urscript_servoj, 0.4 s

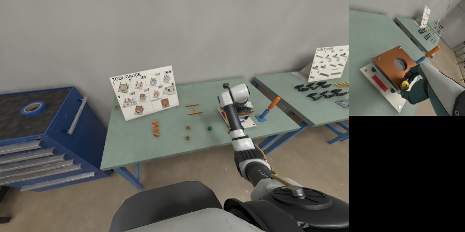R joints 27 28 84 -8 -96 64, 489 -513 964, 1 1 -100, 25 -97 -1, 20, tips 15 29 124, 23 65 125, 6 64 125, -10 42 56, -22 42 51. Torso joints 402. Base. Head -12 48. Camera 73 -21 1502, 65 -14 -75, -21 -98 0
servoj([0.4691, 0.4855, 1.4652, -0.1421, -1.6794, 1.1163])
rq_move(201)
set_thumb([0.015, 0.029, 0.124])
set_index([0.023, 0.065, 0.125])
set_middle([0.006, 0.064, 0.125])
set_ring([-0.010, 0.042, 0.056])
set_little([-0.022, 0.042, 0.051])
set_torso([0.402])
set_base([0.000, 0.000, 0.0000])
set_head([-0.2098, 0.8382])

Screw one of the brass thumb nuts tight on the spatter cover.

servoj([0.7076, 0.3699, 1.1002, -0.3803, -1.8810, 1.5639])
rq_move(242)
set_thumb([0.018, 0.049, 0.118])
set_index([0.022, 0.055, 0.122])
set_middle([0.006, 0.055, 0.121])
set_ring([-0.010, 0.043, 0.055])
set_little([-0.021, 0.041, 0.051])
set_base([0.000, 0.000, -0.0002])
